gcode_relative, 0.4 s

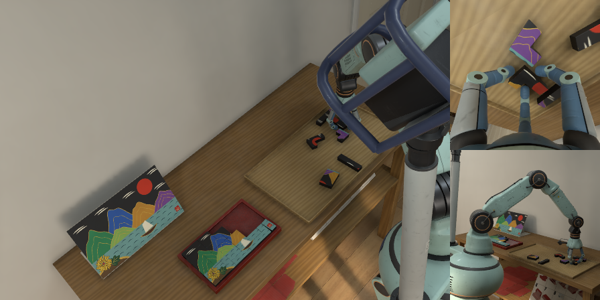R 450 -285 23, 0 0 -100, 99 14 0, 41, tips 0 -29 146, 24 14 146, -25 14 147. Base. Camera -226 748 1221, 56 -40 -73, -69 -71 -13

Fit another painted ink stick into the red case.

G91 G1 X0.0 Y0.0 Z0.0 A0.0 B0.0 C0.0 S31.3
M100 (thumb) 0.0 4.1 0.0
M100 (index) -4.0 -2.1 0.1
M100 (middle) 5.5 -2.3 0.0
